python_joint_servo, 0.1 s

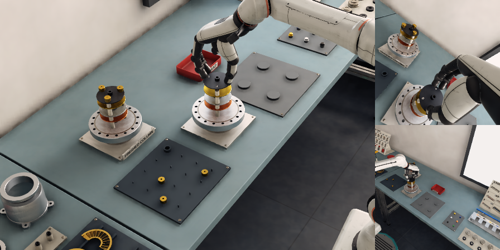R joints 17 -2 94 -8 60 -29, 614 -124 174, 0 0 -100, 99 -12 0, 52, tips 20 27 176, 34 98 178, 9 103 177, -14 60 79, -31 59 72. Torso joints 335. Base. Camera 3 968 1079, 41 -63 -66, -86 -51 -5
arm.servo_j([0.299, -0.034, 1.646, -0.148, 1.052, -0.515])
arm.gripper.move(0.052)
arm.move_thumb(0.020, 0.027, 0.176)
arm.move_index(0.034, 0.098, 0.178)
arm.move_middle(0.009, 0.103, 0.177)
arm.move_ring(-0.014, 0.060, 0.079)
arm.move_little(-0.031, 0.059, 0.072)
torso.move(0.335)
base.move(0.000, 0.000, 0.000)

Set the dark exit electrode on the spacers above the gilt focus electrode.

arm.servo_j([0.299, -0.035, 1.666, -0.135, 1.031, -0.514])
arm.gripper.move(0.038)
arm.move_thumb(0.023, 0.050, 0.171)
arm.move_index(0.032, 0.088, 0.175)
arm.move_middle(0.009, 0.095, 0.175)
arm.move_ring(-0.014, 0.060, 0.080)
arm.move_little(-0.031, 0.059, 0.073)
